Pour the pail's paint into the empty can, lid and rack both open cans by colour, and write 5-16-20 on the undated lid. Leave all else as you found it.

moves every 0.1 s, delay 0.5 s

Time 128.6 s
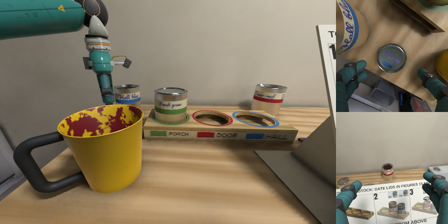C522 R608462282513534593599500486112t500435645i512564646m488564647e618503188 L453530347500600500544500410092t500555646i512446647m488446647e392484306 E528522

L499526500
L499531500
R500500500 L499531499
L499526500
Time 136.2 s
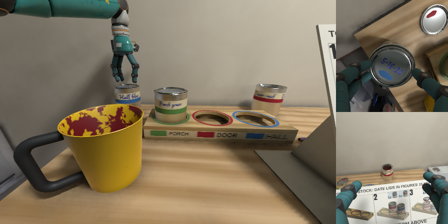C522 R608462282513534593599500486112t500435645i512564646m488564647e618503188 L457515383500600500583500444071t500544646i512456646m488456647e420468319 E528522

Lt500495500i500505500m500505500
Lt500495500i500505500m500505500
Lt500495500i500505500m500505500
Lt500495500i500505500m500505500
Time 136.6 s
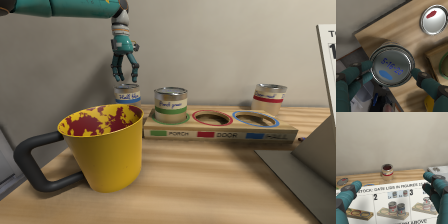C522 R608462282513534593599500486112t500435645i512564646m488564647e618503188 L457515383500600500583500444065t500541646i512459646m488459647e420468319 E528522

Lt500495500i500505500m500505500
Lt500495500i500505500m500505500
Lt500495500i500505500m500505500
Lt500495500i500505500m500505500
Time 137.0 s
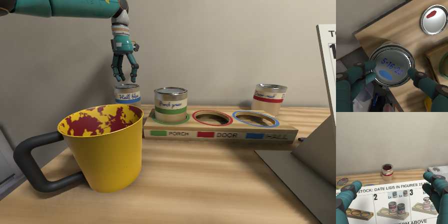C522 R608462282513534593599500486112t500435645i512564646m488564647e618503188 L457515383500600500583500444055t500537646i512464647m488464647e420468319 E528522

Lt500495500i500505500m500505500
Lt500495500i500505500m500505500
Lt500495500i500505500m500505500
Lt500495500i500505500m500505500
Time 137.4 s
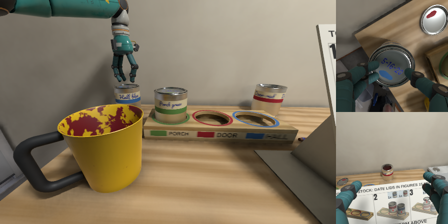C522 R608462282513534593599500486112t500435645i512564646m488564647e618503188 L457515383500600500583500444044t500531646i512470647m488469647e420468319 E528522

Lt500495500i500505500m500505500
Lt500495500i500505500m500505500
Lt500495500i500505500m500505500
Lt500495500i500505500m500506500
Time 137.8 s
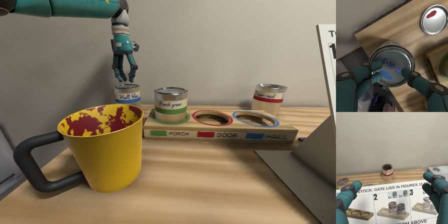C522 R608462282513534593599500486112t500435645i512564646m488564647e618503188 L457515383500600500583500444032t500525646i512476647m488475647e420468319 E528522

Lt500495500i500505500m500506500
Lt500495500i500505500m500506500
Lt500495500i500505500m500506500
Lt500495500i500505500m500506500
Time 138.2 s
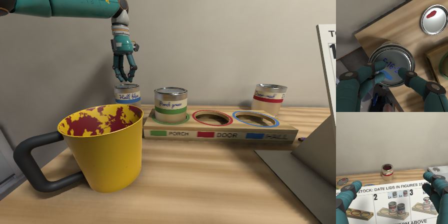C522 R608462282513534593599500486112t500435645i512564646m488564647e618503188 L457515383500600500583500444019t500518646i512482647m488482647e420468319 E528522

Lt500495500i500505500m500506500
L500501500t500495500i500505500m500506500
L500504500i500505500
L500508500t500493497i500505498m500506497
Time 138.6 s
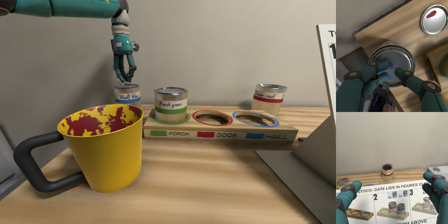C522 R608462282513534593599500486112t500435645i512564646m488564647e618503188 L457515383500600500583500444007t500512646i512488647m488488647e420468319 E528522

L500512500t500486493i500511495m500512494
L500513500t500481489i500514493m500515492
L500512500t500477485i500518490m500519489
L500511500t500480488i500516492m500517491
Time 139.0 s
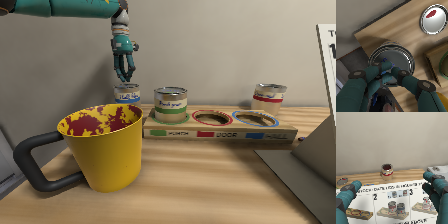C522 R608462282513534593599500486112t500435645i512564646m488564647e618503188 L457516383500600500583500444000t500506646i512493647m488495647e420468319 E528522

L500513500t500479487i500516491m500517491
L501514500t500480487
L501515500
hold
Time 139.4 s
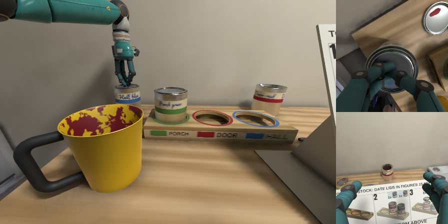C522 R608462282513534593599500486112t500435645i512564646m488564647e618503188 L457520383500600500583500444000t500502644i512497645m488498645e419470319 E528522

hold
hold
L501506500
L501498500
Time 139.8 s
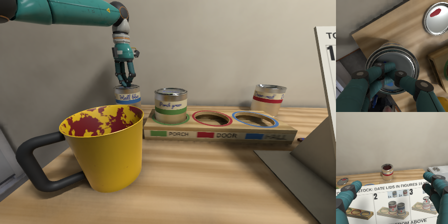C522 R608462282513534593599500486112t500435645i512564646m488564647e617503189 L457520384500600501583500445000t500501643i512498644m488498644e420471320 E528522

L501492499
L500487499t500481488i500515492m500516492
L499487499t500496496i500501498m500502498
L500493500t500520504i500474504m500479503
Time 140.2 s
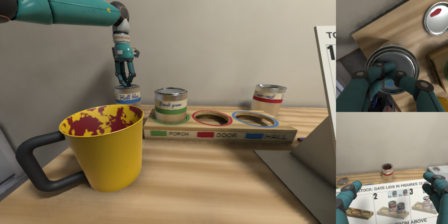C522 R608462282513534593599500486112t500435645i512564646m488564647e617503189 L457520384500600501583500445000t500500643i512498644m488499644e420471320 E528522

L500497501t500541504i500459503m500455502
Lt500545503
Lt500532499i500473499m500471499
L500501500
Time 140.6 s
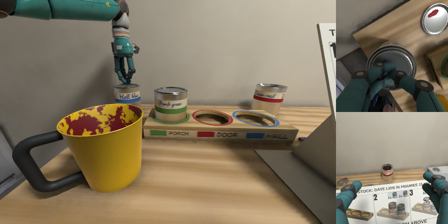C522 R608461282513534593599500486112t500435645i512564646m488564647e618502188 L457516383500600500583500444000t500501643i512497645m488498645e419469320 E528522

L500502500
L500503500t500502500
L500506500
L500508500
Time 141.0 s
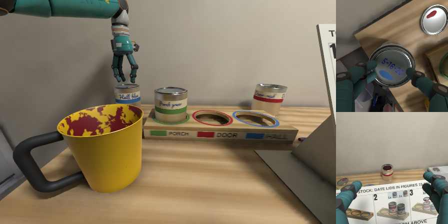C522 R608461282513534593599500486112t500435645i512564646m488564647e618503188 L457515383500600500583500444063t500540647i512461648m488460648e420468319 E528522

L500509500
L500509500
L500506500
hold
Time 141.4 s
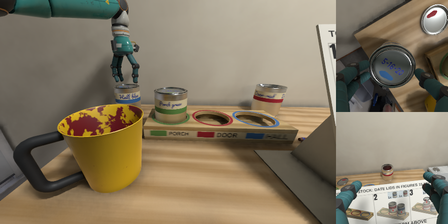C522 R608461282513534593599500486112t500435645i512564646m488564647e618503188 L457516383500600500583500444081t500550645i512452647m488452647e420469319 E528522

Lt500494500i500504500
hold
L500502500i500508500
L500502500i500499500
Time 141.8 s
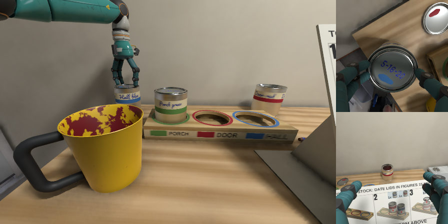C522 R608461282513534593599500486112t500435645i512564646m488564647e618503188 L457519383500600500583500444082t500550646i512452647m488451647e419470319 E528522

hold
L500501500
Lt500497500
hold
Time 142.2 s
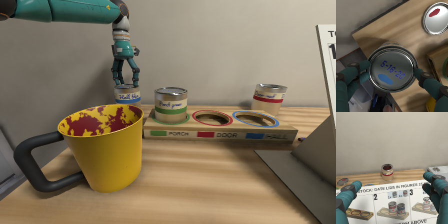C522 R608462282513534593599500486112t500435645i512564646m488564647e618503188 L457519383500600500583500444078t500548645i512454647m488451647e419470319 E528522

L499500500t500497500
hold
Lt500497500
Lt500496500
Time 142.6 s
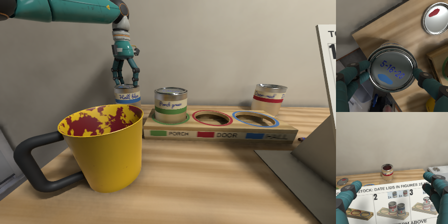C522 R608462282513534593599500486112t500435645i512564646m488564647e618503188 L457519383500600500583500444078t500546645i512452647m488451647e419470319 E528522

Lt500496500
Lt500495500i500504500m500505500
L500500500i500505500
Lt500495500i500505500m500505500
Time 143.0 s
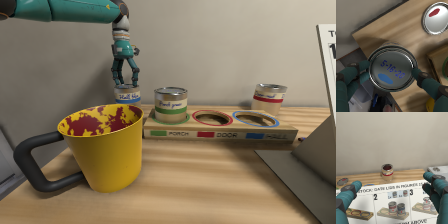C522 R608462282513534593599500486112t500435645i512564646m488564647e618503188 L457519383500600500583500444075t500544645i512452647m488451647e419470319 E528522

L500500501t500494499i500504500m500505500
Lt500493499i500504500m500505500
L500500500t500492499i500504500m500505500
Lt500492499i500505500m500505500
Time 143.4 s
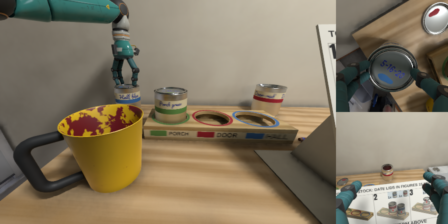C522 R608462282513534593599500486112t500435645i512564646m488564647e618503188 L457519383500600500583500444071t500542646i512454647m488453647e419470319 E528522

Lt500491499
L499499500t500490499i500506500m500506500
L499498500t500489499i500507500m500507500
L500496500t500488498i500508500m500508500
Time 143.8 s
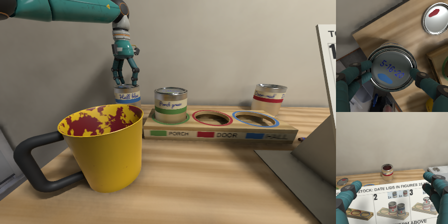C522 R608462282513534593599500486112t500435645i512564646m488564647e618503188 L457518383500600500583500444068t500541645i512456647m488455647e420470319 E528522

L500494500t500487498m500509500
Lt500487498i500510499
Li500509499
Lt500488498
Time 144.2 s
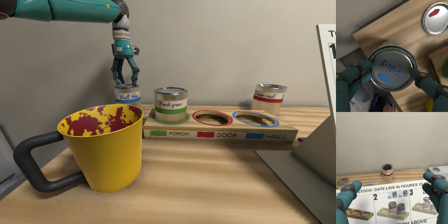C522 R608462282513534593599500486112t500435645i512564646m488564647e618503188 L457518383500600500583500444068t500541646i512456647m488455647e419470319 E528522

Lm500509499
Lt500489498i500508499m500508499
L500500500
L500502500
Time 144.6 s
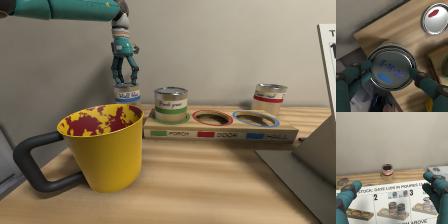C522 R608461282513534593599500486112t500435645i512564646m488564647e618503188 L457517383500600500583500444068t500540646i512455647m488454647e419469319 E528522

L500503500
L501503499m500508500
L500502499t500494499i500505500m500506500
Lt500502500i500501500m500502500
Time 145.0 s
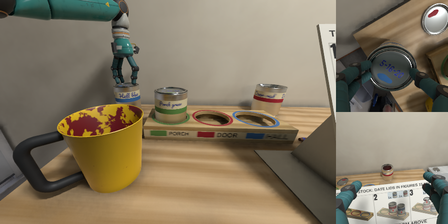C522 R608461282513534593599500486112t500435645i512564646m488564647e618503188 L457517383500600500583500444068t500540646i512455647m488454647e419469319 E528522

Lt500513501i500496500m500496500
Lt500513501i500494500m500495500
Lm500494500
Li500498500
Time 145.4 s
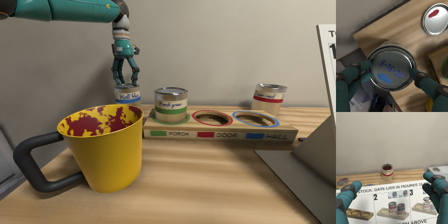C522 R608462282513534593599500486112t500435645i512564646m488564647e618503188 L457518383500600500583500444061t500535645i512457647m488457647e419470319 E528522

Lm500495500
Lt500503500i500497500m500496500
Lt500504500m500498500
hold
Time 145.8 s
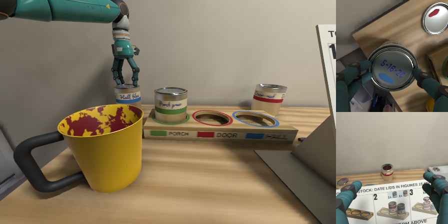C522 R608462282513534593599500486112t500435645i512564646m488564647e618503188 L457518383500600500583500444075t500547646i512454647m488455647e419470319 E528522

hold
L500499500
L500493499t500499500
L499486498502499499500t500503500i500496500m500497500
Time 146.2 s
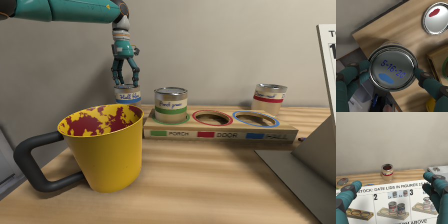C522 R608462282513534593599500486112t500435645i512564646m488564647e618503188 L457519383500600500583500444083t500550646i512451647m488449647e419470319 E528522

L497481493506497498500t500512500i500488500m500488500
L495481487510495496500t500521500i500481500m500481500
L493484482514492494500t500519500i500482500m500482500
L492486477517491492500t500513499i500487499m500488499
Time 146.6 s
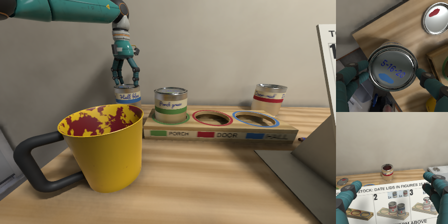C522 R608462282513534593599500486112t500435645i512564646m488564647e618503188 L457517383500600500583500444085t500552646i512450647m488449647e419469319 E528522

L491487474519491490500t500504499
L491488474520491489500i500498500m500498500
L493490476518492490500
L495492480514493492500
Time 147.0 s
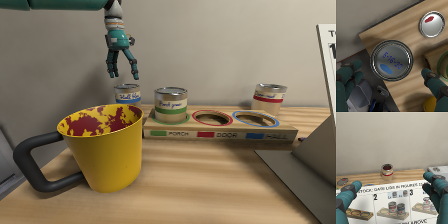C522 R608462282513534593599500486112t500435645i512564646m488564647e618503188 L455510378505599515587503451122t500571646i512432647m488431647e404466314 E528522

L497495488508496495500
hold
L500501500
hold
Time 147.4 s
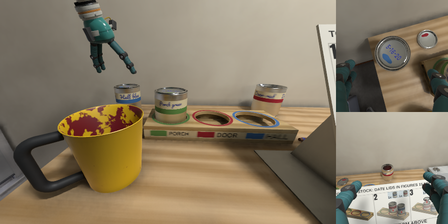C522 R608462282513534593599500486112t500435645i512564646m488564647e618503188 L452504368515588545594502465126t500574645i512426646m488426646e383459299 E528522

hold
L502508505
L505518511
L507528517
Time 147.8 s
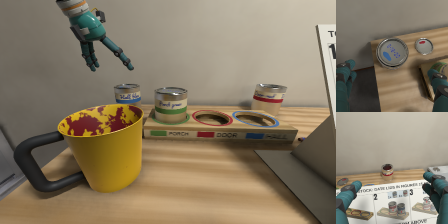C522 R608462282513534593599500486112t500435645i512564646m488564647e618503188 L451503365517584552595501468126t500575645i512426647m488426647e379455294 E528522

L507532521500500499500
L507534521
L507533520t500497500i500503500m500503500
L507529518t500488500i500511500m500511500
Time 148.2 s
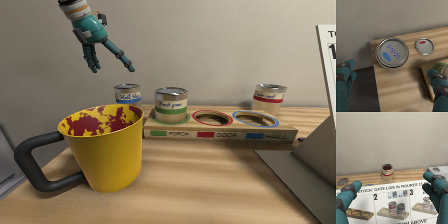C522 R608462282513534593599500486112t500435645i512564646m488564647e618503188 L452505367517584552595501468126t500575645i512426647m488426647e379456295 E528522

L505525515t500488500i500512500m500512500
L503517511t500489500i500511500m500511500
L502511506t500493500i500510500m500511500
L501505503t500495500i500511500m500511500
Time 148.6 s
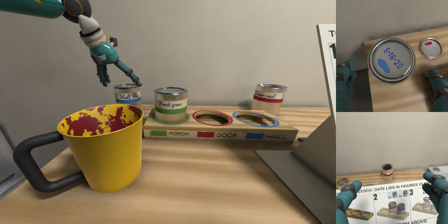C522 R608462282513534593599500486112t500435645i512564646m488564647e618503188 L456521376518584551595500468126t500574645i512427647m488427647e385468302 E528522

Lt500496500i500511500m500505500
L501500500t500499501i500500499m500501500
Lt500491502i500506501m500508501
Lt500479502i500516501m500518501
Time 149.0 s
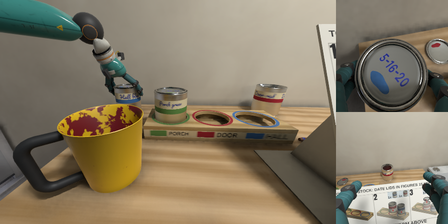C522 R608462282513534593599500486112t500435645i512564646m488564647e618503188 L457529381518584551595500468104t500561646i512440647m488440647e388473304 E528522

L503493500t500473500i500522500m500523500
L506485501500501500500t500475500i500522500m500523500
L513473504500503500500t500471498i500525499m500527499
L520465504500504501500t500472498
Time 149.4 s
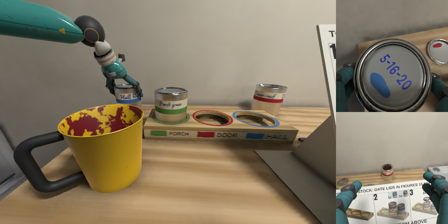C522 R608462282513534593599500486112t500435645i512564646m488564647e618503188 L457530382518584551595500468097t500558646i512445646m488444647e389474305 E528522

L528465503499506501500
L535467503499508500500
L539469502499508500500
L541470500499508501500
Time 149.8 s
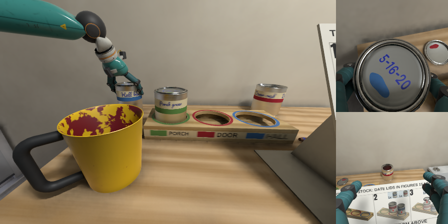C522 R608462282513534593599500486112t500435645i512564646m488564647e618503188 L459526382518584551594500467094t500556647i512446647m488445647e390474305 E528522

L541473498499508501500
L542474495499508500500
L543478493500508500500
L544480491500509500500
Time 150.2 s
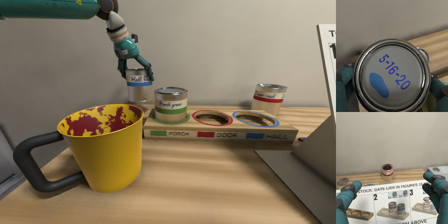C522 R608462282513534593599500486112t500435645i512564646m488564647e618503188 L473512384522585548590500457094t500556646i512446647m488445647e398472311 E528522

L544483489500509500500
L545484487500508500500
L546488485500508500500
L545491484500508499500
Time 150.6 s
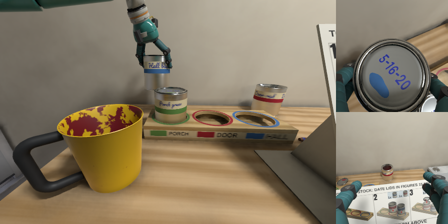C522 R608462282513534593599500486112t500435645i512564646m488564647e618503188 L491501382527586543584500446094t500556646i512446647m488445647e413470317 E528522

L544494482500508499500
L544497480500508499500
L544501478500508500500
L542505477501508500500
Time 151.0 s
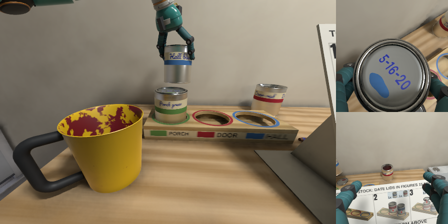C522 R608462282513534593599500486112t500435645i512564646m488564647e618503188 L512494377532586539577500436094t500556646i512446647m488445647e428467321 E528522

L540508475501508499500
L539511474500508499500
L537515473500509499500
L535518473501509498500
